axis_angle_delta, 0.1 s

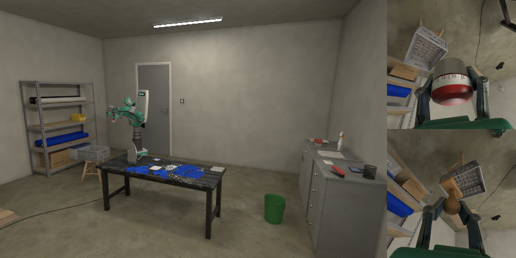R 439 -212 970, 34 0 -94, 0 100 0, 26. L 439 209 972, 42 0 -91, -1 100 0, 60. Base. Camera 1219 3574 1512, -55 -81 -19, -83 56 1

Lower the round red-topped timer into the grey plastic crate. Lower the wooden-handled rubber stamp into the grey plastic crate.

right position: 0.0 0.0 0.0; rotation: -0.34 -0.94 -0.08 0.1; gripper: 0.0
left position: 0.0 0.0 0.1; gripper: 5.0
base: 1.8 -1.5 0.4
